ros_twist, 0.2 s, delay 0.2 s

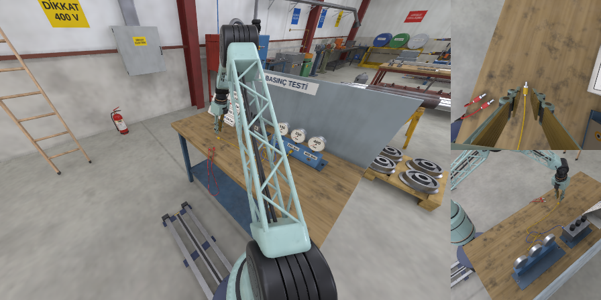R 878 -479 90, 12 2 -99, 18 -98 0, 29. Base. Camera 45 155 716, 60 -50 -62, -65 -76 0

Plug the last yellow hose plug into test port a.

twist: {linear: {x: -0.009, y: -0.004, z: -0.127}, angular: {x: 0.00, y: 0.01, z: 0.05}}
gripper: {position: 0.029}
cmd_vel: {linear: {x: 0.000, y: 0.000}, angular: {z: 0.00}}
